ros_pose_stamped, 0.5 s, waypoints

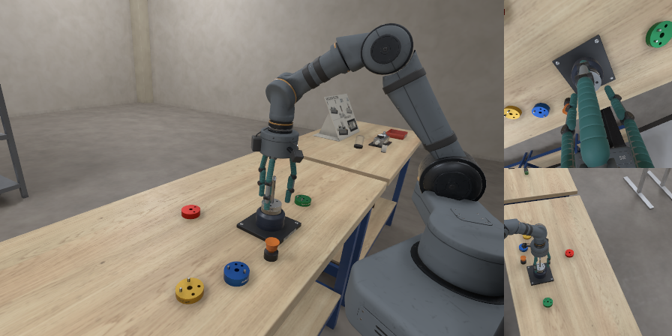R 496 86 955, 1 1 -100, 62 -79 0, 76. Base. Camera -79 516 1323, 79 -49 -36, -50 -86 7
pose: {position: {x: 0.4961, y: 0.0859, z: 0.9554}, orientation: {x: -0.945, y: -0.328, z: -0.005, w: 0.001}}
gripper: {position: 0.0763}
base: {forward: 0.0000, left: 0.0000, turn_left: 0.000}

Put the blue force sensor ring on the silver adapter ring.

pose: {position: {x: 0.4727, y: 0.1149, z: 1.0585}, orientation: {x: -0.968, y: -0.250, z: -0.006, w: 0.000}}
